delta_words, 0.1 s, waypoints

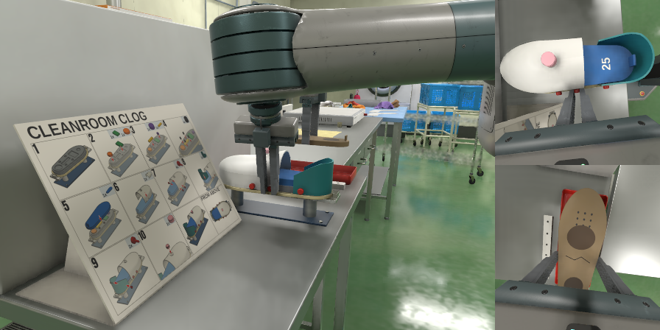R 209 213 1289, 0 100 0, 40 0 92, 93. L 53 258 863, 9 96 25, 95 0 -31, 13. Base. Camera 339, 0 23 97, 100 -1 0

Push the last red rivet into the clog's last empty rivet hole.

R near 1 tipaway 0 close 10 L near 1 tipaway 1 open 15 B500500500
